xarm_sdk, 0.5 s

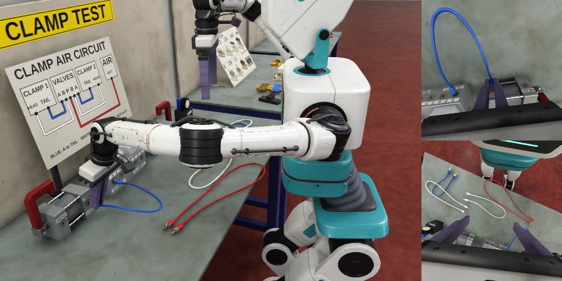R 369 -40 312, 0 0 -100, 0 100 0, 128. L 662 244 60, 33 -8 -94, 24 97 0, 13. Base. Camera 177 1015 677, 16 -87 -46, -99 -16 -4
right.set_servo_cartesian([369.3, -40.0, 312.1, -180.0, 0.0, -180.0])
right.set_gripper_position(850)
left.set_servo_cartesian([661.7, 244.3, 59.7, -179.9, 19.9, 165.9])
left.set_gripper_position(86)
base.move(0.0, 0.0, 0.0)

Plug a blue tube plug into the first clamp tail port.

right.set_servo_cartesian([369.6, -40.3, 311.9, -180.0, 0.0, -180.0])
left.set_servo_cartesian([680.6, 239.3, 60.3, -180.0, 20.0, 165.8])
left.set_gripper_position(0)
base.move(-0.1, 0.0, 0.0)
